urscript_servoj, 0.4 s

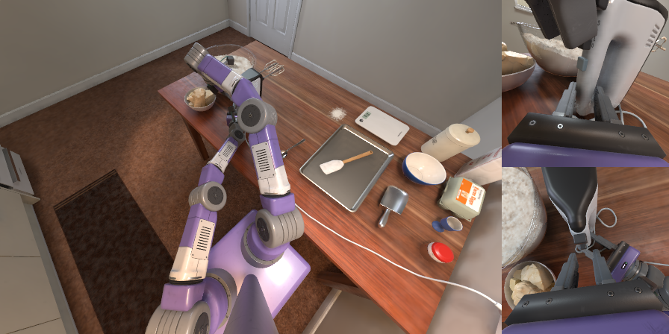R joints 22 46 36 48 107 -95 93, 565 -432 154, -1 -47 -88, -100 4 0, 29. L joints -43 101 30 27 13 -20 123, 559 -476 63, 70 -71 -9, -71 -70 0, 35. Torso joints 19. Camera 17 -45 690, 35 -33 -88, -69 -72 0
servoj([0.3912, 0.8065, 0.6296, 0.8328, 1.8654, -1.6528, 1.6203]) # right
rq_move(175) # right
servoj([-0.7447, 1.7576, 0.5315, 0.4665, 0.2321, -0.3503, 2.1439]) # left
rq_move(160) # left
set_torso([0.019])

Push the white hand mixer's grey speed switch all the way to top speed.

servoj([0.4223, 0.8116, 0.6269, 0.8579, 1.8653, -1.6175, 1.6270]) # right
rq_move(183) # right
servoj([-0.7444, 1.7566, 0.5296, 0.4686, 0.2348, -0.3540, 2.1397]) # left
rq_move(255) # left
